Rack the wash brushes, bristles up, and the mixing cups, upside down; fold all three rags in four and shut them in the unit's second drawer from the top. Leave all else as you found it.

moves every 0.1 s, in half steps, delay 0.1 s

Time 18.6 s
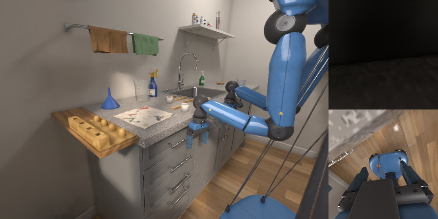C518 R605599484500600500588500548094e676563454 L545609428500600500587500549094e612564386

hold
E492497
E472491
E443481
E412470
E384460
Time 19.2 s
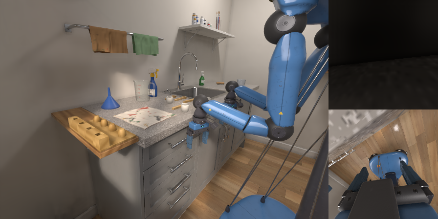C518 R605599484500600500588500548094e676563454 L545609428500600500587500549094e612564386

E362453
E349448
E345447
E351449
E366454
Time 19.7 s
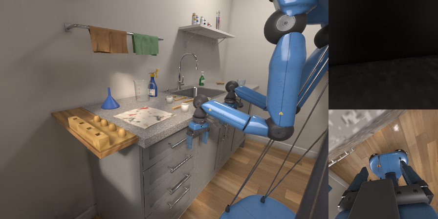C518 R605599484500600500588500548094e676563454 L545609428500600500587500549094e612564386

E389462
E419472
E452484
hold
hold
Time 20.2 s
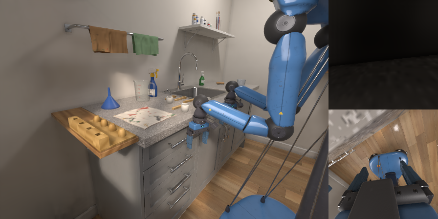C518 R605599484500600500588500548094e676563454 L545609428500600500587500549094e612564386

hold
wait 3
E502500
E516500
E542500
E574500
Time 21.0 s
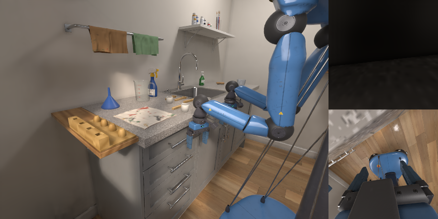C518 R605599484500600500588500548094e676563454 L545609428500600500587500549094e612564386

E605500
E629500
E643500
E646500
E637500
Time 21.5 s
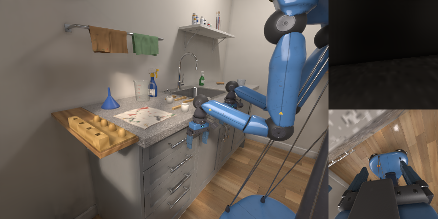C518 R605599484500600500588500548094e676563454 L545609428500600500587500549094e612564386

E616500
E586500
E551500
hold
hold
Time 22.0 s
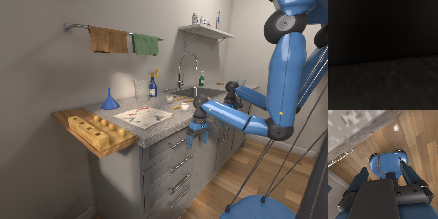C518 R605599484500600500588500548094e676563454 L545609428500600500587500549094e612564386

hold
hold
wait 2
L500498500
R500494500e500494500 L500494500e500494500
R500482500e500484500 L500484500e500484500
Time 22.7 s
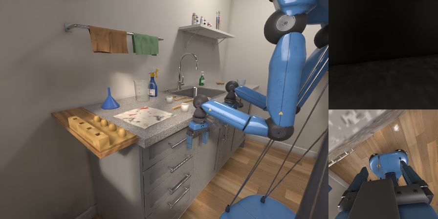C518 R605599484500600500588500548094e676562454 L545609428500600500587500549094e612564386

R500470500e500472500 L500472500e500470500
R500462500e500462500 L500460500e500462500
R500452500e498458501 L500452500e500458500
R500448500e498458501 L502448499e498460501
R500454500e498460501 L500454500e500460500
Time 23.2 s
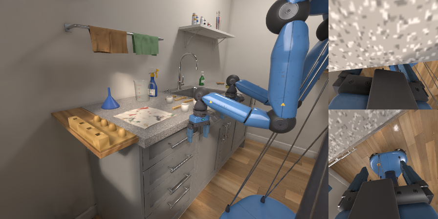C518 R605587484500600500588500548094e675552454 L545597428500600500587500549094e612554386

R500458500e500460500 L500460500e500460500
R500460500e500460500 L500460500e500460500
R500462500e500460500 L500462500e500460500
R500460500e500460500 L500460500e500460500
R502458499e500460500 L500458500e500460500
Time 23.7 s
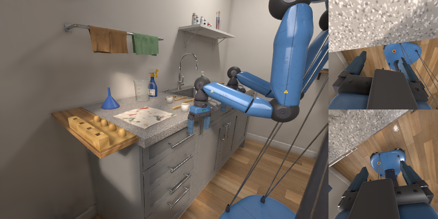C518 R605577484500600500588500548094e675544454 L545587428500600500587500549094e612545386

R500458500e500460500 L500458500e500460500
R500460500e500460500 L500460500e500460500
R500462500e500460500 L500462500e500460500
R500462500e502460499 L500462500e502460499
R500460500e500460500 L500460500e500460500
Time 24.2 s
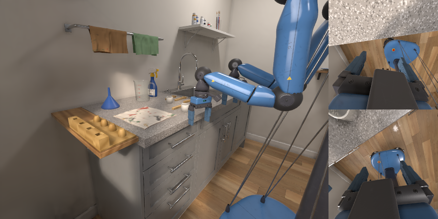C518 R605566484500600500588500548094e675532454 L545576428500600500587500549094e612534387

R500460500e500460500 L500460500e500460500
R500460500e500460500 L500460500e500460500
R500464500e502460499 L500464500e502460499
R500472500e504460498 L502472499e504460498
R502484499e504474498 L502484499e504472498
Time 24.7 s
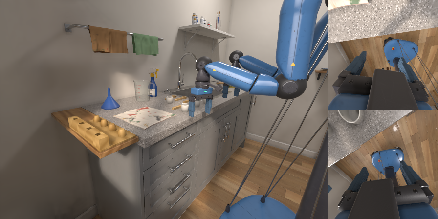C518 R605555484500600500588500548094e675521454 L545565428500600500587500549094e612523386

hold
L500498500
hold
hold
hold
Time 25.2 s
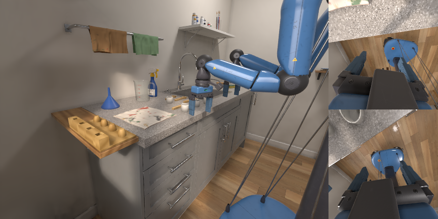C518 R605554484500600500588500548094e676518454 L545564428500600500587500549094e612519386

L498486501506500504500
L497474504512500505500
L498458505518500509500
L497456508520500512500
R500498500 L500474504
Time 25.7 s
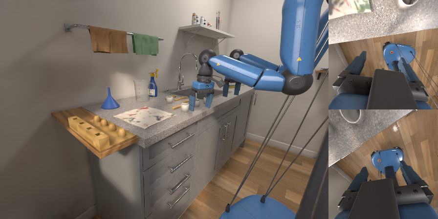C518 R605554484500600500588500548094e676518454 L545557429494599512587500549094e616519385

hold
hold
L498500501
hold
hold
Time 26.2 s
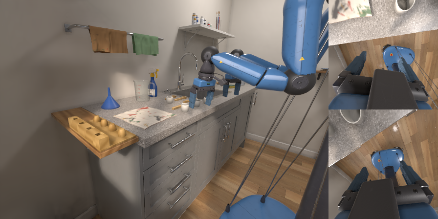C518 R605554484500600500588500548094e676518454 L545556429493599513587500549094e617519385

B501502501
B503509505
B506520511
L493502499502500499500 B510530517
B513539522
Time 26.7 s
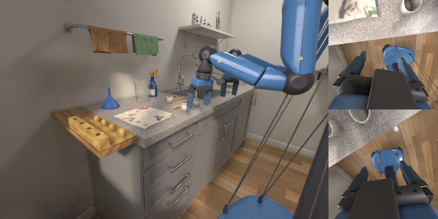C518 R599554482499600500586501550094e671518454 L539555426492599512586501551094e613519383

B515547526
B516554529
B518558532
B519561534
B519562535
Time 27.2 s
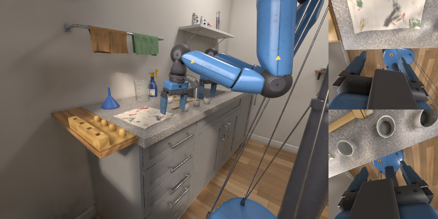C518 R560554468500600500580500560094e638518448 L507555405491599512580500560094e588519372

B518561534
B518560534
B517556531
B516550528
B514543524
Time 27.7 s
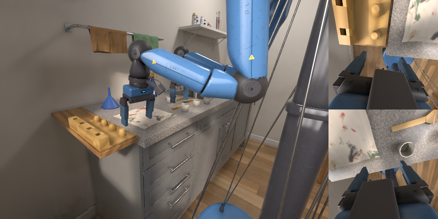C518 R518554446500600500572500569094e598518437 L474556378490599511572499570094e558519355

B511535520
B508526515
B505515509
hold
hold
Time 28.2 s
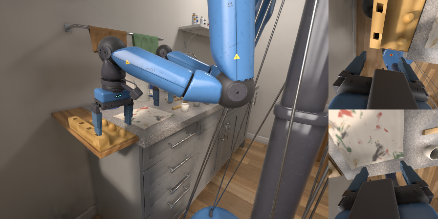C518 R501554435500600500568500573094e578518429 L460556363490599511568499574094e544519344

hold
hold
hold
hold
E496501
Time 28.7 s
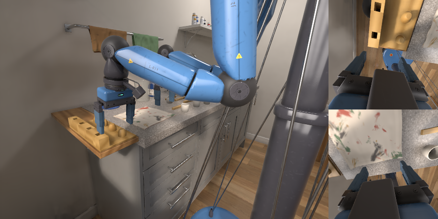C518 R502554435500600500568500573094e578518429 L461555364489599511568500574094e544519344

E478505
E448513
E417521
E397526
E396526
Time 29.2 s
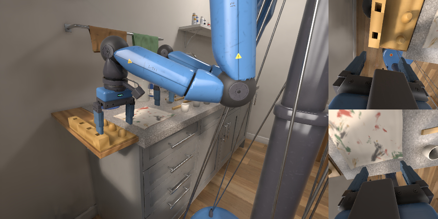C518 R502554436500600500568500573094e578518429 L462555364489599510568500574094e544519344

E415521
E448513
hold
hold
hold
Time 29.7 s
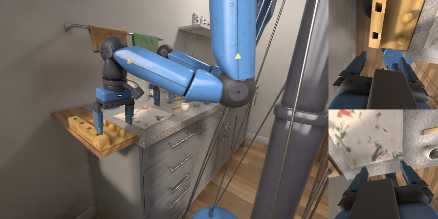C518 R502554435500600500568500573094e578518429 L461555364489599511568500574094e544519344

hold
hold
hold
R504500507500494500500 L496494507501500501500
R508500514500486500495 L491484517503500503500
